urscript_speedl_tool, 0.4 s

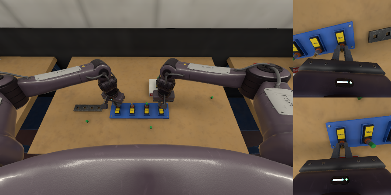R 90 643 328, 0 100 0, -100 0 2, 14. L -179 643 327, 0 100 0, -95 -1 30, 14. Base. Head 0 60. Camera 705, 0 86 50, 100 0 0

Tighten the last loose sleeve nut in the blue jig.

speedl(in_tool([0.003, 0.002, 0.001, 0.02, 0.01, -1.59]), a=5) # right
rq_move(190) # right
speedl(in_tool([0.000, 0.002, -0.001, 0.01, 0.00, 0.78]), a=5) # left
rq_move(255) # left
set_base([0.000, 0.000, 0.000])
set_head([0.00, 0.00])
